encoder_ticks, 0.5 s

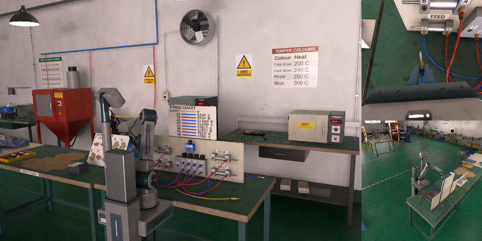R joints -9 17 43 112 -48 41 73, 472 322 1002, 49 7 -87, 15 -99 0, 13. Torso joints 455. Base. Camera -1316 -1062 1625, 85 50 -16, 50 -87 -3
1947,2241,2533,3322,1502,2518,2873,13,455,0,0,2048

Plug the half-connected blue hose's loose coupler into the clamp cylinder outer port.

1907,2375,2471,3117,1482,2619,2862,0,455,0,0,2048
